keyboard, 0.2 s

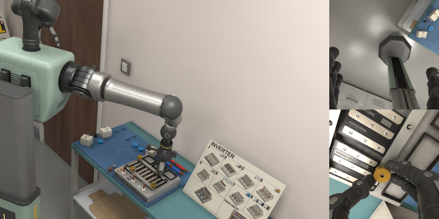R 146 1150 1424, 0 100 -1, 19 1 98, 20, tips 0 -22 145, 23 12 146, 0 16 147, -23 98 133. L -523 692 1795, 0 100 0, 94 0 -33, 126, tips 0 76 145, 23 -74 147, 0 -74 147, -23 -74 147. Base. Camera 1239, 7 49 87, 99 -14 0

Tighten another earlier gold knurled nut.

R> s1 e8 index 0 -2 0
